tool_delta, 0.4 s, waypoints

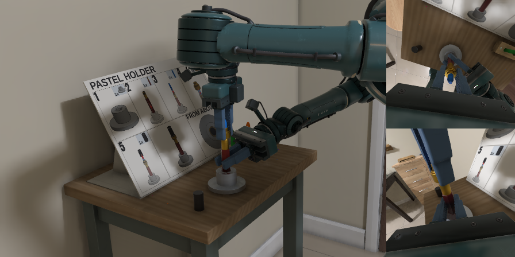R 45 418 1036, -81 26 -53, -55 0 83, 17. L 50 347 1039, 0 100 0, 51 0 86, 25. Base. Camera 484, -2 31 95, 100 6 0

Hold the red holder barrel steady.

R500500500500499500494 L500500502500500508498 B500500500
